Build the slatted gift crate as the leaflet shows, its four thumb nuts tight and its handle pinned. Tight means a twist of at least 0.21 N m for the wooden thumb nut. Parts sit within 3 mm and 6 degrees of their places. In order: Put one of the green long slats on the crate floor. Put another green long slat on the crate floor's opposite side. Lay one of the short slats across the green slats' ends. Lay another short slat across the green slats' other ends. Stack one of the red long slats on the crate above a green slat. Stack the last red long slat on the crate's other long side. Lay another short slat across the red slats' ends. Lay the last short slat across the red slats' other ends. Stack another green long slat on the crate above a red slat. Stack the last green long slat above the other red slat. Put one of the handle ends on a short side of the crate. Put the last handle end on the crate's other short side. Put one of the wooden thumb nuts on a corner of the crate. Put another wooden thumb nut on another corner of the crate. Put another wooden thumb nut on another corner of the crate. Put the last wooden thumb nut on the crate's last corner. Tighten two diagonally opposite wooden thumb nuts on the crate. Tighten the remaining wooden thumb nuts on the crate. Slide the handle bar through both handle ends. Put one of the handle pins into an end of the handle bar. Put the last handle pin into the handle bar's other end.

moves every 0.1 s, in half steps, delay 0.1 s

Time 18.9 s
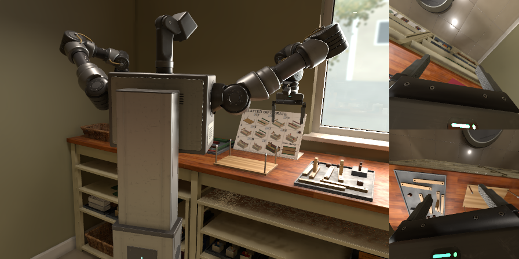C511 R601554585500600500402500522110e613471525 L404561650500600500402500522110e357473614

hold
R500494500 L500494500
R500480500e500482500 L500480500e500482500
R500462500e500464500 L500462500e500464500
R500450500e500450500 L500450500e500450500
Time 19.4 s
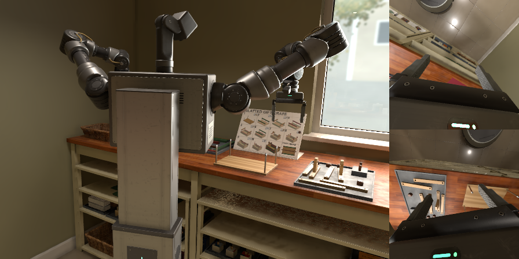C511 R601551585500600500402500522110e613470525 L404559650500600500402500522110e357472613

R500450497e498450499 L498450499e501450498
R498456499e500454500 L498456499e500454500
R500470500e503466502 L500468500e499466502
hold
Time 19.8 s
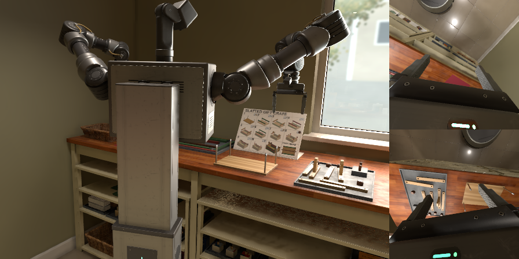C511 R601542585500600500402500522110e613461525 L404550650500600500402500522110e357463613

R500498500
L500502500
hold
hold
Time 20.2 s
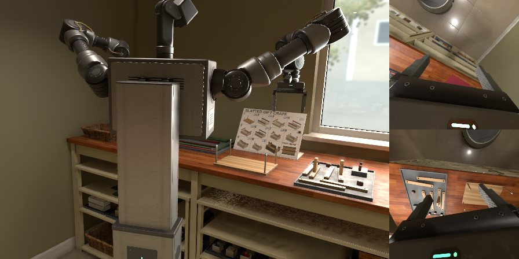C511 R601541585500600500402500522110e613459525 L404549650500600500402500522110e357461614

hold
L497498500
L493498503
L486496502502500501500
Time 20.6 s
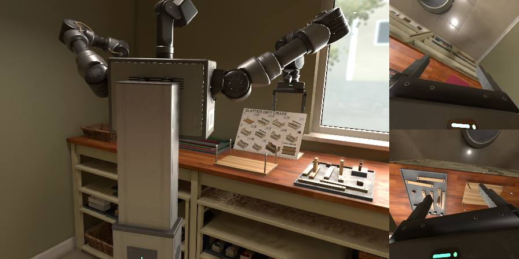C511 R601541585500600500402500522110e613459525 L403549650500600500402500522110e356461614

L476492502503500502500
L466488503504502501500e484490478
L458486504504502501500e478488472
L449486503506502502500e475490467
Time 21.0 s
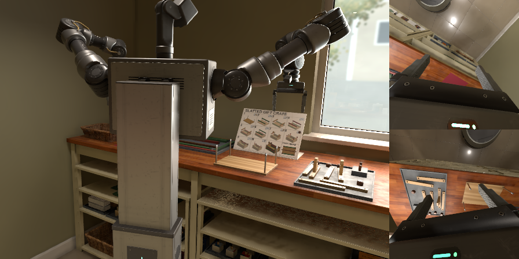C511 R601541585500600500402500522110e613459525 L399547651499600502402499522110e354460611

L440486501506500502500e471492462
L434486499506502502500e467494457
L428484497506502502500e462496453
L424486492506502502500e460500449
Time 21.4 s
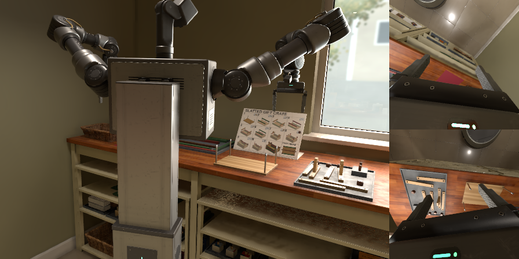C511 R601541585500600500402500522110e613459525 L387545651499600506403497523110e348459604

L419488489506504502500e456502444
L418494483506504502500e455508443
L418498481506506499500e453512439
L420504474504508498500e453520439
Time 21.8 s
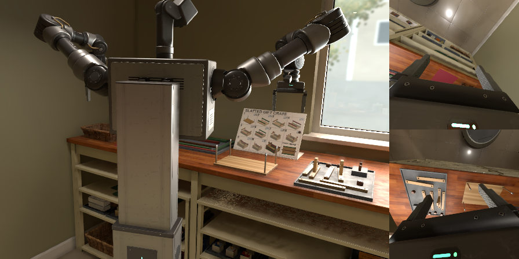C511 R601541585500600500402500522110e613459525 L371543649498599510403496525110e340459593

L422510471504510498500e451528438
L427518468502512497500e452536441
L433528467502514494500e453542442
L443538466503516492500e455550446
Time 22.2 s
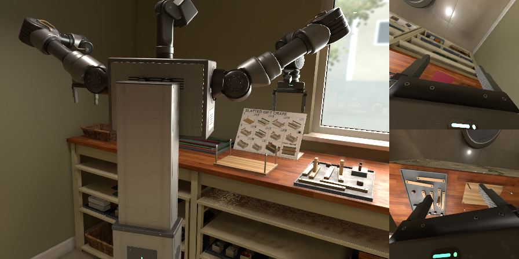C511 R601541585500600500402500522110e613459525 L357545643502599512405498532110e330465581

L453546466501520491500e456558451
L467552467501524491500
L479560470501526491500
L493564473501530488500e469574475
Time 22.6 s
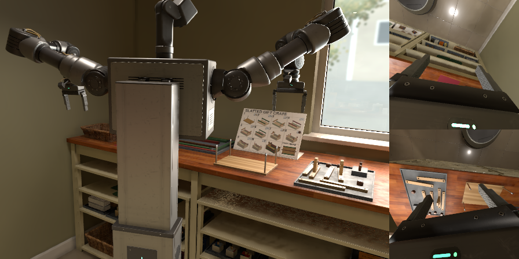C511 R601541585500600500402500522110e613459525 L349553637509599513410503543110e321476571

L505568479501534488500e472580485
L518568486503540490500e478582496
L530568489503544490500e484580508
L541564495504546488500e492578519
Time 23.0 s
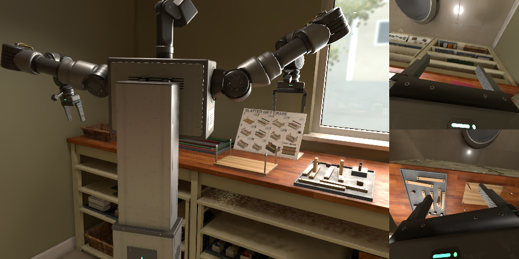C511 R601541585500600500402500522110e613459525 L350567633521597511425509566110e316491568

L550560502505548489500e494572525
L557556506509552491500e502566536
L560548509509554494500e506556543
L562540513509556494500
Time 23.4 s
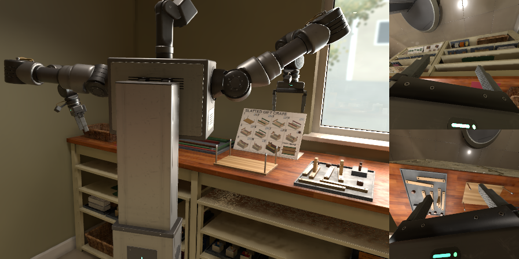C511 R601541585500600500402500522110e613459525 L360579633531595506452510587110e315505572

L561534514510558497500
Re500500500 L559528518511558498500e520532558
L556522518512558501500e521520560
L554514521514560505500e525506562
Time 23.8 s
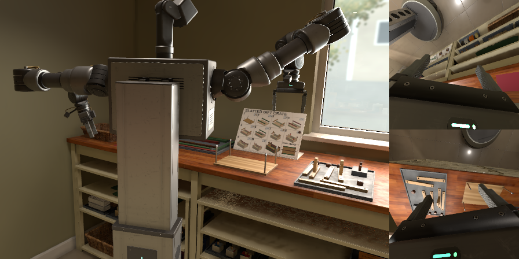C511 R601541585500600500402500522110e613459525 L371586636534594500487505599110e317514582

L549510521513560507500e529500563
L538504520513554507500e525492557
L531498522511552508500e528486554
L522494521512550511500e525476550
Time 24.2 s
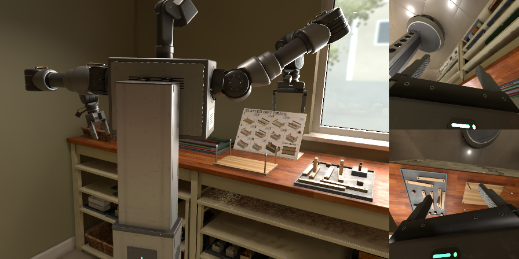C511 R601541585500600500402500522110e613459525 L380587640529596496527496596110e323514594

L515492520511548513500e528472547
L510488520511544513500e524468539
L505486521511542513500e523466534
L500484520509538514500e522464531
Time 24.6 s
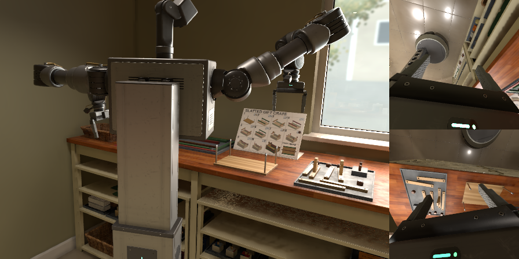C511 R601541585500600500402500522110e613459525 L383586644521598495553493585110e328509603

L496482519509534514500e525466527
L493482517507532515500e518466523
L491482516506528512500e519468518
L490482515505524511500e517470514
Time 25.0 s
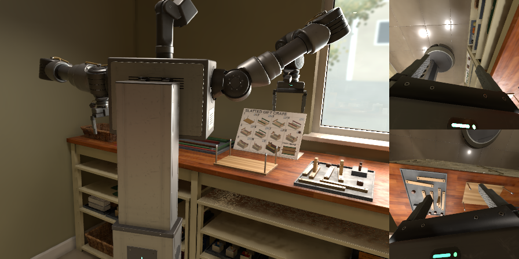C511 R601541585500600500402500522110e613459525 L382582648509600497574495567110e332502609

L491484513505520511500e512476511
L490484510505516511500e513474509
L491488509504512508500
L493490507501510506500
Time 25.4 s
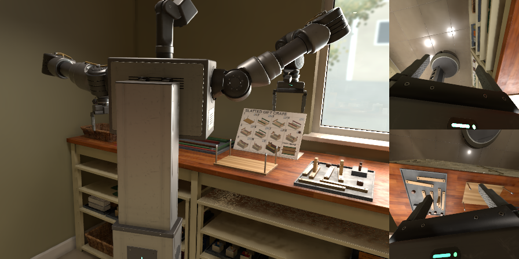C511 R601541585500600500402500522110e613459525 L380579650503600499582498557110e335497611

L495494504500506503500
L499498502500502503500
L500500500
hold
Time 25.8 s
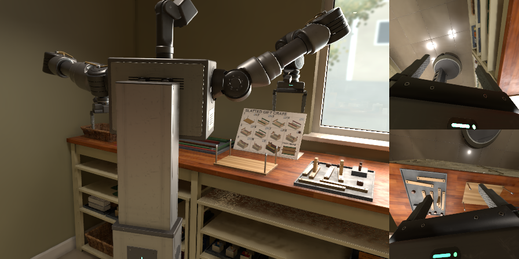C511 R601541585500600500402500522110e613459525 L379578651500600500585500553110e336496612

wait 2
R504500498
R506500495502498501500
R511502491
R517504487503498502500e505508476
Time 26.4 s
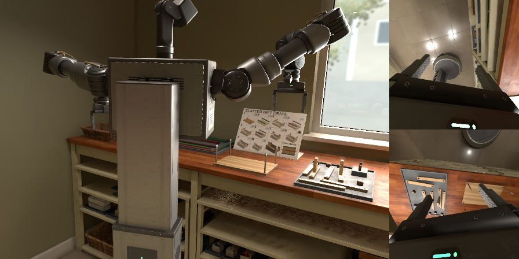C511 R602541585500600500402500522110e613459524 L379578651500600500584500554110e336496612

R522506484504496501500e505508472
R525508479505494503500e508514464
R526510474505492503500e512522459
R527514473506492505500e511528457
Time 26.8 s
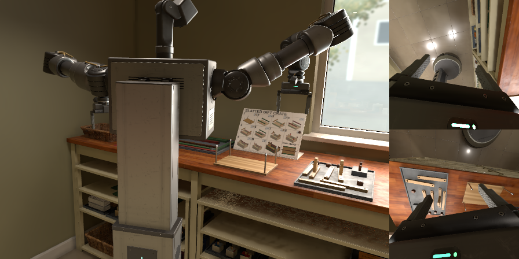C511 R605542582499600502402498519110e615461519 L379578651500600500584500554110e336495612

R527520473506490505500e513532455
R525526471506488505500e514538453
R524532470508484506500e515544454
R520536472509482509500e515550454
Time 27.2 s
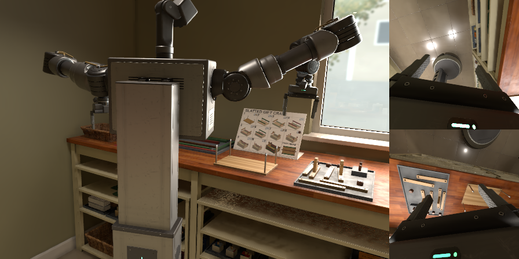C511 R611546576494600507401494512110e617468510 L379578651500600500584500554110e336496612

R515542476509478509500
R510550480509476509500
R502554484511472508500e518570468
R494558491513468509500e517574476
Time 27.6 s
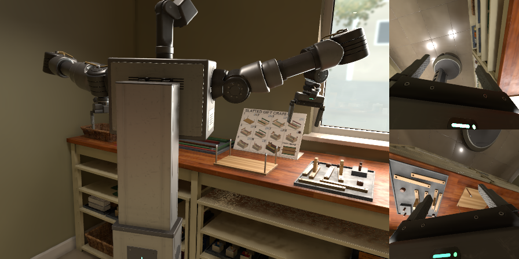C511 R614554571487598512401487497110e620478502 L379578651500600500584500554110e336496612

R486562500513464509500e519582491
R480562508511460508500e519578501
R471562516513456507500e518580513
R468558524514452505500e515572523
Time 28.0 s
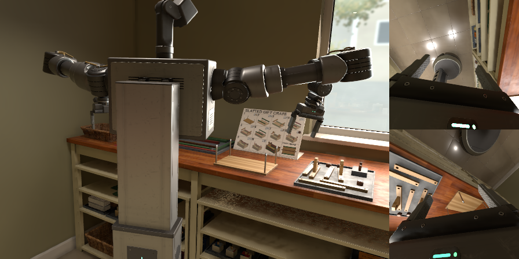C511 R612566571477596516405482472110e624493499 L379578651500600500584500554110e336496612

R461556531514448505500e515566533
R458552534515446503500e513560544
R456546537514444501500
R458540541516442499500
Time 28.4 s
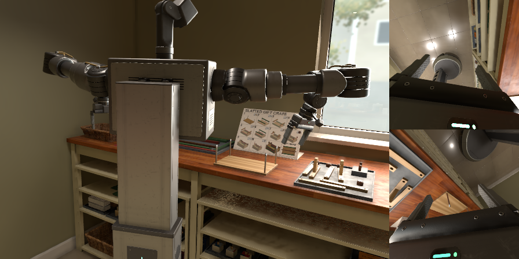C511 R606576575470594516418483445110e627506505 L379578651500600500584500554110e336496612

R460534542515440496500e509534563 Le501500498
R463528545515440493500e508520567
R466520547515436489500e506508573
R469516544514436488500e504500577
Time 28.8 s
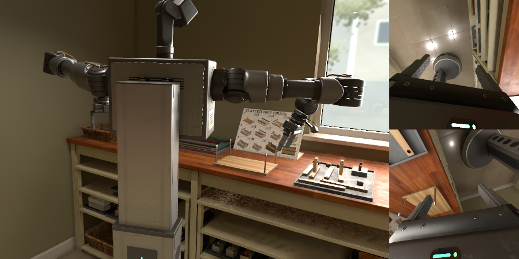C511 R597583584465593512449492415110e629514516 L379578651500600500584500554110e336496612

R479508539510442485500e500490569
R487502535512444484500e499484563
R494500533510446483500e496478561 Le500502500
R500494527508450481500e495470555 Le500502500
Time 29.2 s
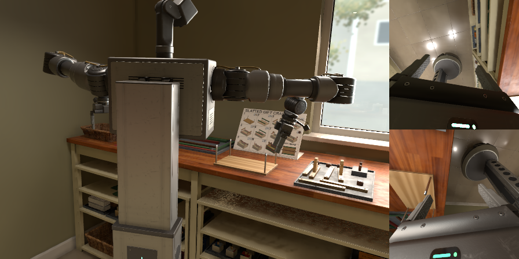C511 R593586592470595506488503401110e629513530 L379578651500600500584500554110e336496612

R507490525507452480500e491464553 Le501496498
R512486524504456481500e491462547
R518486520503460482500e491464540
R520484517503464482500e489460532
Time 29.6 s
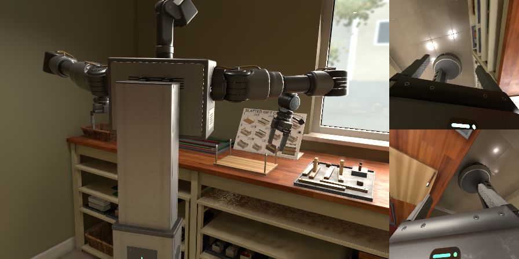C511 R593584597481598502521507402110e627506540 L379578651500600500584500554110e336495612

R521482515503468482500e489460529
R521482512500472483500e491462523
R519480511501476486500e490464520
R518486506499480487500e493472513
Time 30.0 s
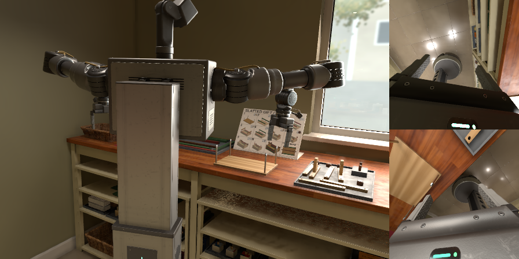C511 R597581601492600501543504410110e625499546 L379578651500600500584500554110e336495612

R515486506500484490500e495478511
R513490502499490492500e496486509
R509494501499494494500e498488503
Re499494502
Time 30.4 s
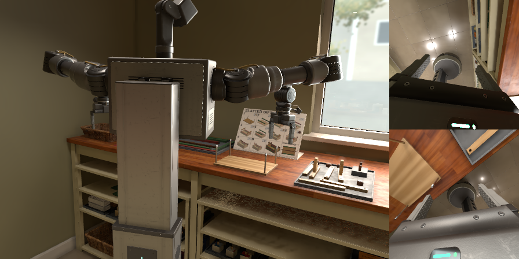C511 R601578602499600500553501415110e624494548 L379578651500600500584500554110e336495612

hold
hold
R500500500
hold
B500500501
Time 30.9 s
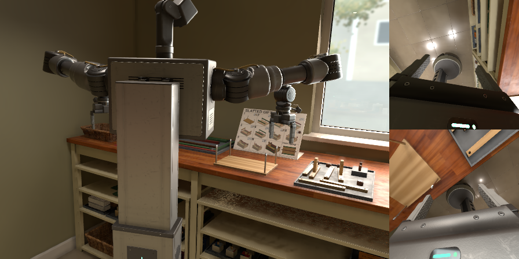C511 R601578602500600500554500416110e624494548 L379578651500600500584500554110e336495612

B500500507
B499500518
B498500532
R496498502 L494500498 B497500545
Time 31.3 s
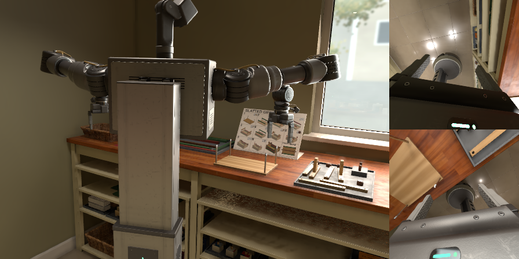C511 R599578606500600500557500418110e623494552 L376578648500600500583500556110e334495609

B496500555
R496498502 B496500564
R497498500 B496500570
L500500497 B495500577
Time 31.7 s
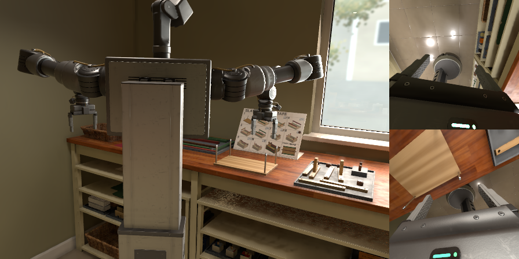C511 R585578622500600500568500426110e616494573 L358578632500600500574500567110e322495587

R499500501500498500500 B495500579
B495500581
B495500579
B495500576
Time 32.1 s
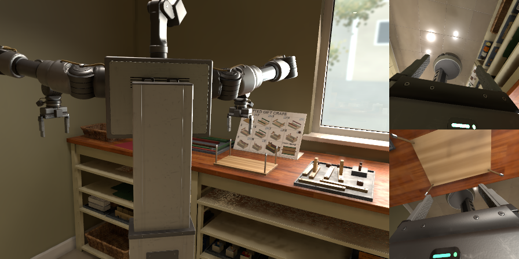C511 R554578647500600500585500447110e600493604 L332578599500600500555500584110e310495550

R502500499 B495500570
B496500564
B496500554
R504500499 L501498502 B497500544
